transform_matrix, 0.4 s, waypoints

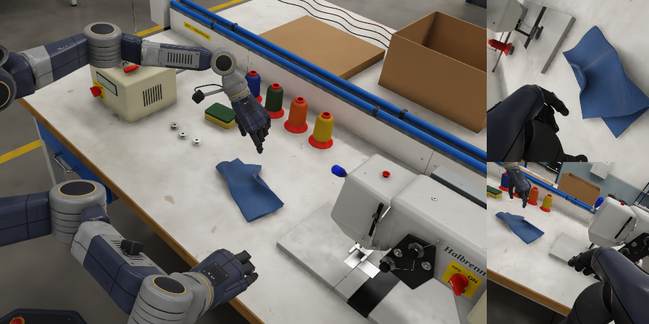R 589 -161 1041, -4 32 -95, 69 69 21, 96, tips 15 -12 123, 21 106 124, 4 106 125, -13 107 122, -28 104 102. L 667 380 926, 16 24 -96, -57 81 10, 41, tips 15 -9 125, 15 -85 126, 6 -43 74, -10 -40 66, -21 -39 60. Camera 607 -636 1745, 3 75 -66, 100 1 6
right matrix: -0.721 0.692 -0.040 0.589 0.646 0.692 0.323 -0.161 0.251 0.206 -0.946 1.041; gripper: 0.096; thumb: 0.015 -0.012 0.123; index: 0.021 0.106 0.124; middle: 0.004 0.106 0.125; ring: -0.013 0.107 0.122; little: -0.028 0.104 0.102
left matrix: -0.803 -0.574 0.163 0.667 -0.532 0.812 0.238 0.380 -0.269 0.104 -0.958 0.926; gripper: 0.041; thumb: 0.015 -0.009 0.125; index: 0.015 -0.085 0.126; middle: 0.006 -0.043 0.074; ring: -0.010 -0.040 0.066; little: -0.021 -0.039 0.060

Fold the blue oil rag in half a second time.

right matrix: -0.721 0.692 -0.041 0.589 0.646 0.692 0.323 -0.161 0.252 0.207 -0.945 1.041
left matrix: -0.843 -0.516 0.150 0.667 -0.474 0.846 0.244 0.381 -0.253 0.135 -0.958 0.923; thumb: 0.015 -0.008 0.125; middle: 0.006 -0.044 0.074; ring: -0.010 -0.040 0.067
